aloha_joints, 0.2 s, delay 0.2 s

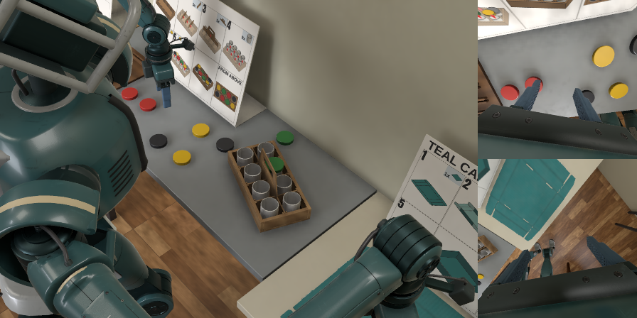R joints 95 54 -75 84 -89 109 -150, 500 -344 343, 0 0 -100, 0 -100 0, 110. L joints 23 116 -80 120 87 -32 24, 168 511 78, 0 0 -100, 25 -97 0, 64. Torso joints 437. Base. Camera 269 -727 1124, 6 68 -73, 100 -8 1
[0.397, 2.017, -1.388, 2.097, 1.516, -0.564, 0.414, 0.58, 1.656, 0.950, -1.314, 1.468, -1.552, 1.899, -2.613, 1.00, 0.437, 0.000, 0.000, 0.000]

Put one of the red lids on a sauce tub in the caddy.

[0.405, 2.031, -1.557, 1.982, 1.689, -0.426, 0.134, 0.58, 1.656, 0.949, -1.315, 1.468, -1.553, 1.899, -2.613, 1.00, 0.437, 0.000, 0.000, 0.000]
